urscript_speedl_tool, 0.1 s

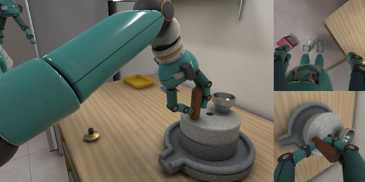R 131 206 405, 44 87 21, 79 -49 37, 15, tips 0 -16 143, 12 16 147, -12 17 147. L -483 86 766, 0 100 0, 99 0 -16, 126, tips 0 75 145, 12 -74 147, -12 -74 147. Base. Camera 357, -1 38 93, 100 2 0

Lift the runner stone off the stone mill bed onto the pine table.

speedl(in_tool([-0.004, 0.034, -0.062, -0.04, -0.02, -0.01]), a=5) # right
rq_move(253) # right
set_thumb([0.000, -0.007, 0.011]) # right
set_index([0.000, -0.012, -0.017]) # right
set_middle([0.000, -0.009, -0.005]) # right
speedl(in_tool([0.000, 0.000, 0.000, 0.00, 0.00, 0.00]), a=5) # left
rq_move(0) # left
set_thumb([0.000, 0.000, 0.000]) # left
set_index([0.000, 0.000, 0.000]) # left
set_middle([0.000, 0.000, 0.000]) # left
set_base([0.000, 0.000, 0.00])
